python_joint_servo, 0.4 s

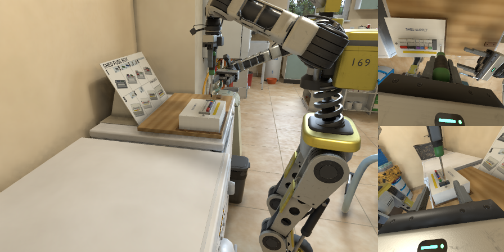R joints 55 68 -79 88 -11 64 -111, 425 -206 998, 6 99 -14, 100 -6 0, 60. L joints 113 -12 -106 60 -60 85 65, 443 -115 1096, 0 0 -100, -3 -100 0, 29. Torso joints 458. Base. Camera 100 948 1277, 36 -85 -39, -92 -39 -1
right.servo_j([0.952, 1.185, -1.374, 1.537, -0.192, 1.119, -1.932])
right.gripper.move(0.060)
left.servo_j([1.980, -0.204, -1.849, 1.054, -1.044, 1.480, 1.140])
left.gripper.move(0.029)
torso.move(0.458)
base.move(0.000, 0.000, 0.000)

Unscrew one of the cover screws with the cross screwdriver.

left.servo_j([1.920, -0.191, -1.757, 1.061, -1.152, 1.529, 0.307])
left.gripper.move(0.019)
